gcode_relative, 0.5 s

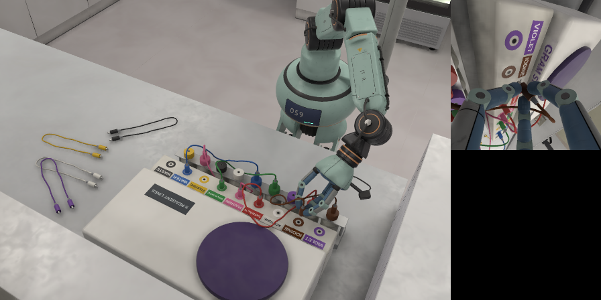R 678 233 172, 65 -31 -69, 65 -25 72, 12, tips 0 -16 147, 12 4 147, -12 4 147. Base. Camera 1360 392 1027, -62 -35 -70, -50 86 1

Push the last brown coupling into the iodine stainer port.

G91 G1 X0.1 Y-0.5 Z-17.2 A-0.4 B-0.8 C0.0 S0.0
